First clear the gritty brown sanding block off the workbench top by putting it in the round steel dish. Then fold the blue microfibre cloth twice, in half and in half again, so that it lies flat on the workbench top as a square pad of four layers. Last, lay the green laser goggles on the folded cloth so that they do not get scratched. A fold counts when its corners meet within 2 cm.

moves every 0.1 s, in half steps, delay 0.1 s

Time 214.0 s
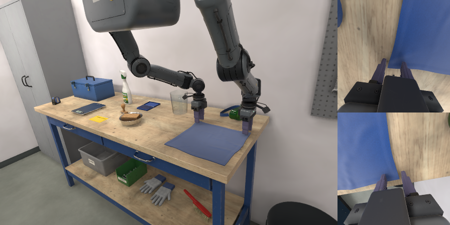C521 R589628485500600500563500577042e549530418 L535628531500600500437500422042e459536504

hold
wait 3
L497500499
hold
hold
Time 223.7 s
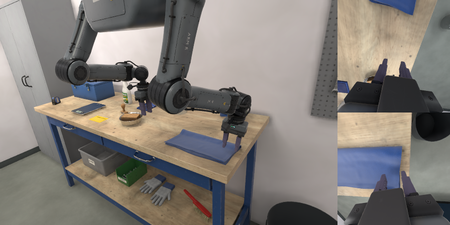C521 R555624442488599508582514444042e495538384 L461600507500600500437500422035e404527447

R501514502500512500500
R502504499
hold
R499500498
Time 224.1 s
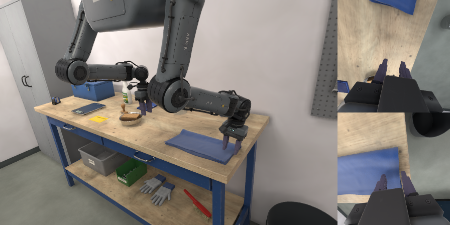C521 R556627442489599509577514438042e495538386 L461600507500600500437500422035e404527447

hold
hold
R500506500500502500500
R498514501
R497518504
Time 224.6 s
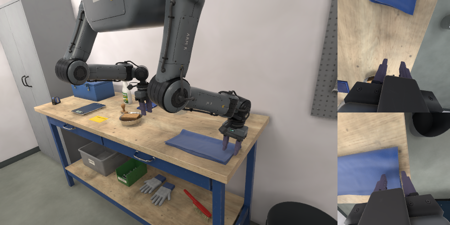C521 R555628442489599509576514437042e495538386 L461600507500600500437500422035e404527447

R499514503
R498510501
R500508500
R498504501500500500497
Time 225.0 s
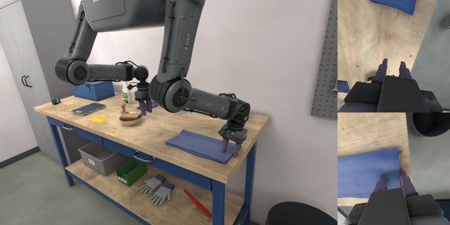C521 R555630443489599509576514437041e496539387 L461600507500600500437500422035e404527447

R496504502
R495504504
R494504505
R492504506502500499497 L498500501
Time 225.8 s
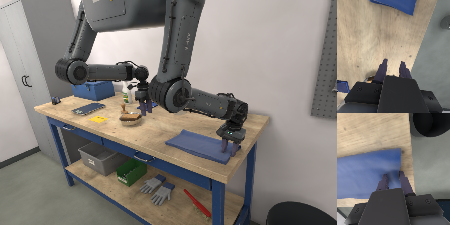C521 R554631444490599509576513437034e496538387 L461600507500600500437500422035e404527447

R495504503
R496504502500500500497
hold
R497504499500500500497
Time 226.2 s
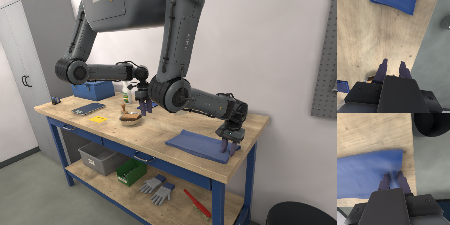C521 R553631444490599509576514437028e495538387 L461600507500600500437500422035e404527447

hold
R499504498500500500497
hold
R499504498498500501497
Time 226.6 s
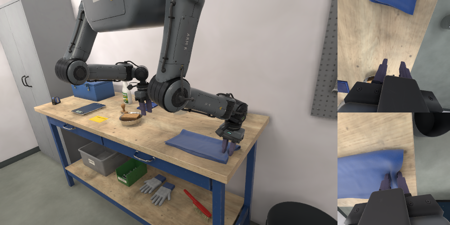C521 R553631445489599510576514437022e495538387 L461600507500600500437500422035e404527447

hold
R501506497499500498497
hold
R501504497499500498497
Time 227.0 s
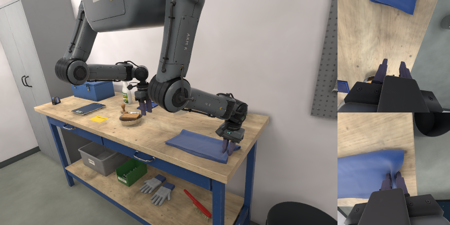C521 R553631445489599509576514437017e495538387 L461600507500600500437500422035e404527447

hold
R500504496498500501497
hold
R499506498499500498497
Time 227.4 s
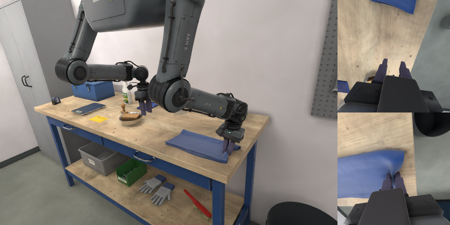C521 R553630445489599509576514437014e495538387 L461600507500600500437500422035e404527447

R499504498
R499504498500500500497
hold
hold
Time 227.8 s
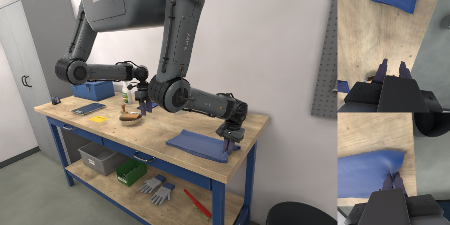C521 R553630445489599510576514437011e495538387 L461600507500600500437500422035e404527447

hold
R499504498499500498497
hold
hold
hold
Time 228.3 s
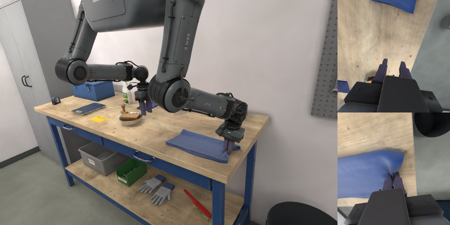C521 R553630445490599509577514437009e495538387 L461600507500600500437500422035e404527447

Re509504491
Re517504481
Re520504477
Re521504479
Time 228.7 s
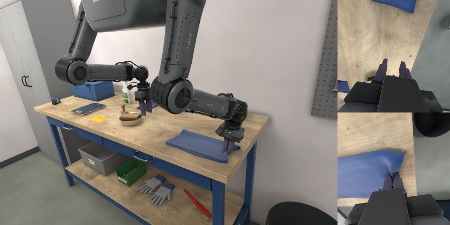C521 R553630445490599509577514437009e497539385 L461600507500600500437500422035e404527447

R493490503e513504481
R483474510499500503500e499500485
R470456521499500503497
R464442531
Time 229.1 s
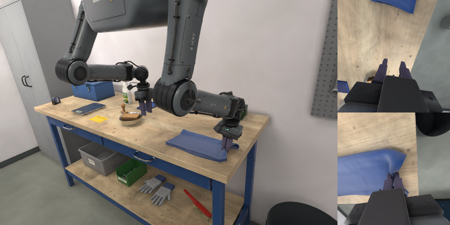C521 R551626446489599509576514437008e499539380 L461600507500600500437500422035e404527447

R458440538501500502500
R453444540
R448450545
R445460547501500502500
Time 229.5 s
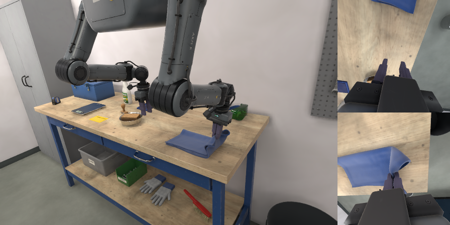C521 R541613455489599509576515437007e496538378 L461600507500600500437500422035e404527447

R440472551
R438482555501500502500
R438498555
R439512554501500502500
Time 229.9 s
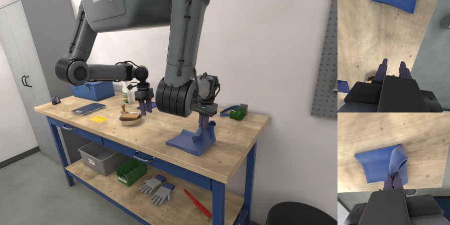C521 R528608466488599510576515437007e500539377 L461600507500600500437500422035e404527447

R442524550
R445532547
R451538541501500502500
R456536537
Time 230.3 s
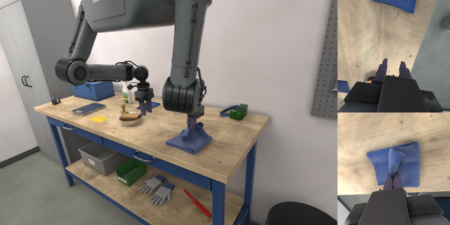C521 R514615478487599510576516437007e503540386 L461600507500600500437500422035e404527447

R468526526503500501500
R481516516
R492508506
hold
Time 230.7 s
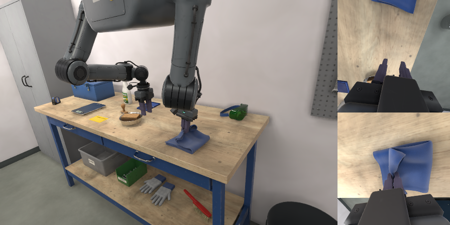C521 R509619482487599510576517437007e503540390 L461600507500600500437500422035e404527447

hold
hold
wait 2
R489502510
R479504517501500502500
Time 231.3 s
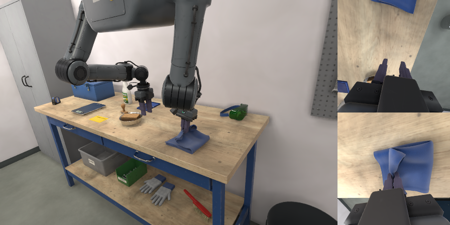C521 R509619482487599511576517437007e503540390 L461600507500600500437500422035e404527447

R476508520
R479512517
R487520511
R495524504500500500523
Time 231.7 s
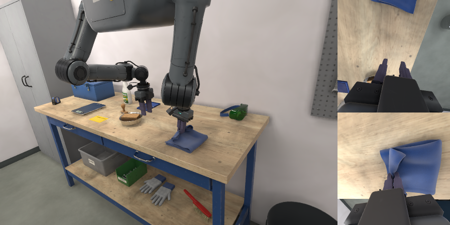C521 R504622486486598511576518437007e502540394 L461600507500600500437500422035e404527447

R500516500
hold
hold
hold
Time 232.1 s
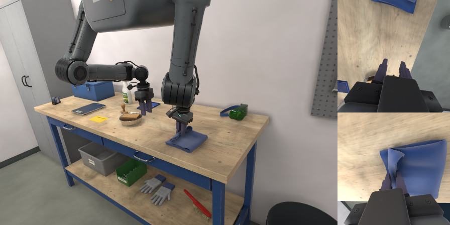C521 R504624486486598511576517437024e502540396 L461600507500600500437500422035e404527447

hold
hold
Re511502495
Re523504493
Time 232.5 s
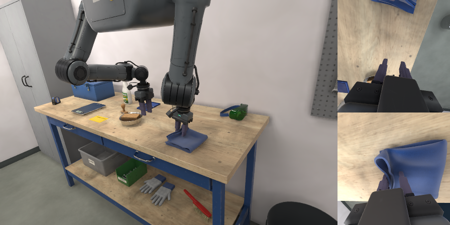C521 R504624486486598511576518437030e503540395 L461600507500600500437500422035e404527447

Re529504495
Re525504497
R492500506
R481498516
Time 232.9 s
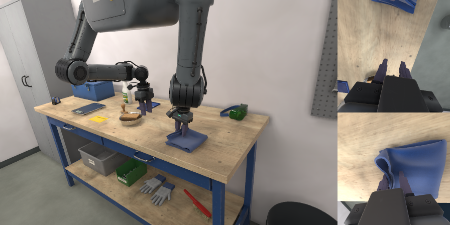C521 R503624487486599511576517437030e508541395 L461600507500600500437500422035e404527447

R474496524
R470496526
R473494522
R476488518
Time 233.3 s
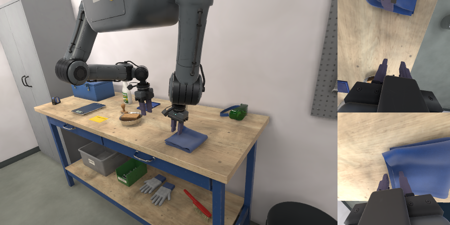C521 R498624491486598511576517437030e507540399 L461600507500600500437500422035e404527447

R490468507
R505448497
R527458487499502498500
R544482481497504495500
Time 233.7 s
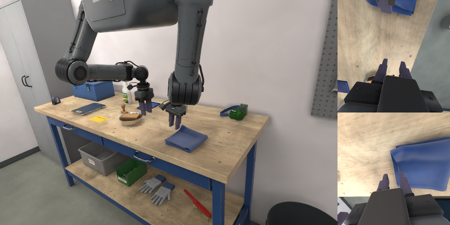C521 R497615492486598511576518437030e506540399 L461600507500600500437500422035e404527447

R567494474495508494500
R586492467492512493500
R598490464491512491500
R602490462490512489503
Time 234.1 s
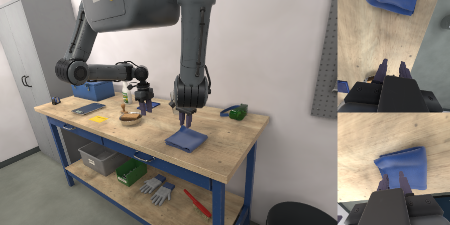C521 R513613486492599507572511431030e511541394 L461600507500600500437500422035e404527447

R602490462489514492500
R602490464492516493510
R600490467493516495500
R600488467496518497520
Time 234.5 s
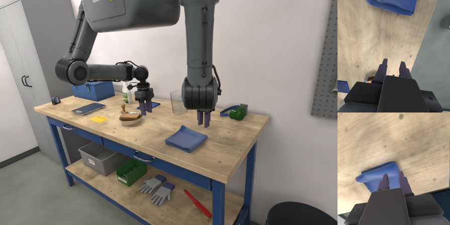C521 R538611477499600501563501422038e518542390 L461600507500600500437500422035e404527447

R601486469499520498500
R599488470499520498509
R601486474499520498500
R601486474498520501508
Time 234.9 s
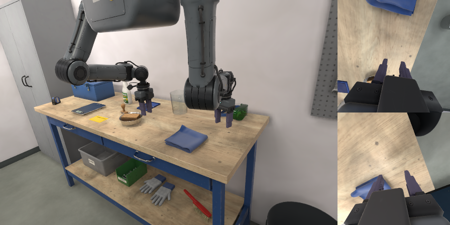C521 R558608471499600501552501415059e519542389 L461600507500600500437500422035e404527447

R594488474498518501500
R584488477499516498503
R560492482499512498500
R539496488500508500500
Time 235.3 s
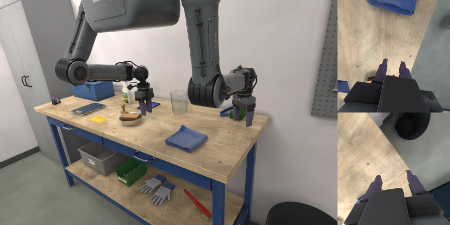C521 R578605466499600500540500408070e523541394 L461600507500600500437500422035e404527447

R518498496500504500500
hold
hold
hold
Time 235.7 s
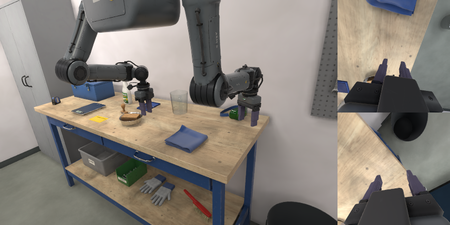C521 R581605465499600500538500407070e524541395 L461600507500600500437500422035e404527447

B500500503
B501500514
B502500530
B503500545
B504500557
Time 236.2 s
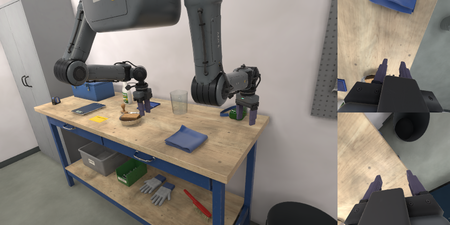C521 R579605470499600500542500409070e526541397 L458600507500600500441500419035e404527444

B505500564
B505500568
B504500567
B504500562
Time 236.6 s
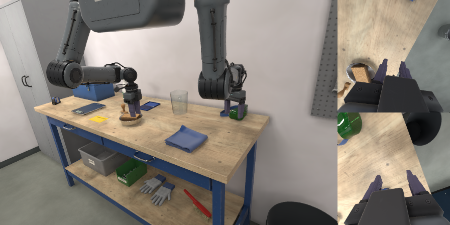C521 R571605491499600500558500419070e532541410 L444600505500600500457500410035e403527432

B504500552
B503500539
B502500523
hold
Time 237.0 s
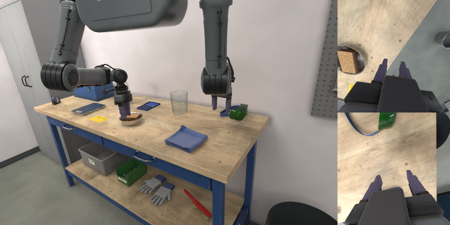C521 R560605508499600499571500429070e535541421 L433600500500600500472500404035e404527422

hold
hold
hold
hold
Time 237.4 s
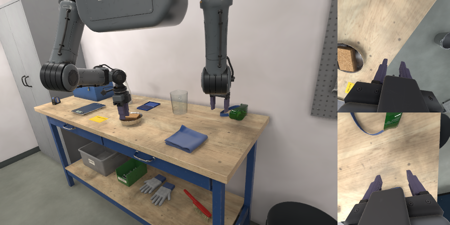C521 R559605509499600500572500430070e535541422 L432600500500600500474500404035e404527422

R516486510
R533472522
R558476541502500499500
R577488554
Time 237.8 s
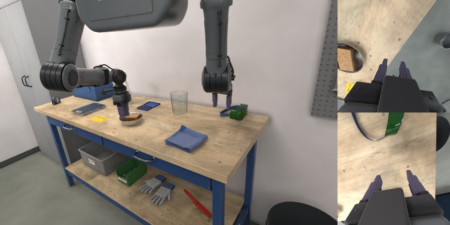C521 R566601514500600500572500430070e538540428 L432600500500600500474500404035e404527422

R589494559
R592496562
R592504562503498496500
R592512562505498493500
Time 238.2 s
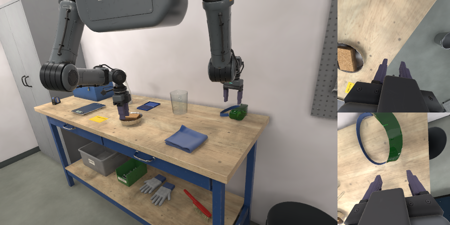C521 R584601525500600500572500430070e545536441 L432600500500600500474500404035e404527422

R580530555514500487500
R564542545521500479500
R539542526518500482500
R522528514514500487500
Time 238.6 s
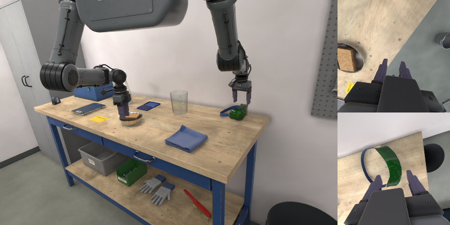C521 R600608536510599510572500431070e556529452 L432600500500600500474500404035e404527422

R510514506
hold
R500500500502500499500
R500500500
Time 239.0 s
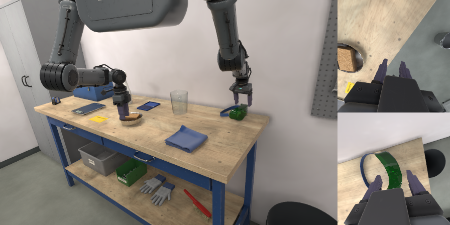C521 R602610538514598515572500431070e557528452 L432600500500600500474500404035e404527422

R499504498
R496514500500504500500
R493528499500508500500
R495536498500506500500
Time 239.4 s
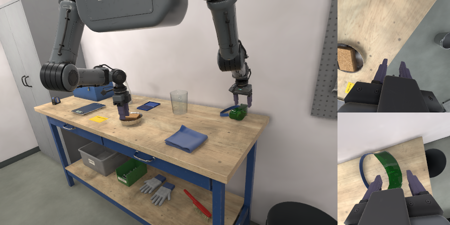C521 R601612538515598515571500429070e556528452 L432600500500600500474500404035e405527422

R499536498
R500522500
hold
hold
